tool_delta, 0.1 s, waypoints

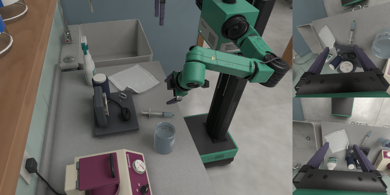R 58 445 987, 0 100 0, 20 0 -98, 80. L 87 604 665, -24 79 56, 7 59 -81, 80. Camera 812, 0 69 72, 100 0 0

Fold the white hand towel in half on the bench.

R500500500 L454463584506506529500
